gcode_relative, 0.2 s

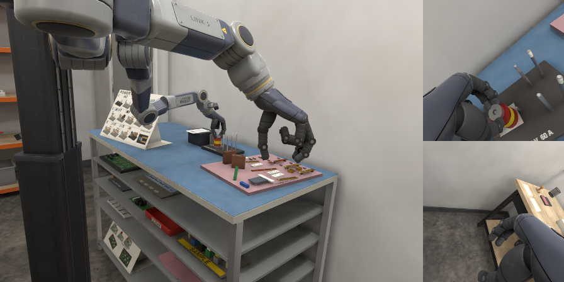R 492 -240 257, 1 0 -100, 100 0 1, 49, tips 15 14 125, 24 79 126, 6 78 125, -10 40 66, -21 40 60. L 382 662 78, 0 1 -100, -79 -61 -1, 18, tips 16 -33 123, 24 -66 125, 6 -66 125, -10 -40 64, -21 -39 57. Base. Camera 344 -817 428, 1 97 -25, 100 0 4

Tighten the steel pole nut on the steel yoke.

T1 G91 G1 X0.0 Y0.0 Z0.0 A0.0 B0.0 C0.0 S49.2
T2 G91 G1 X-0.3 Y0.1 Z-0.5 A-0.1 B-0.1 C-20.4 S2.5
T2 M100 (thumb) 0.6 -1.3 -0.3
T2 M100 (index) -0.6 2.1 -1.4
T2 M100 (middle) -0.5 1.4 -0.8
T2 M100 (ring) 0.0 0.0 -1.6
T2 M100 (little) 0.1 0.0 -1.4
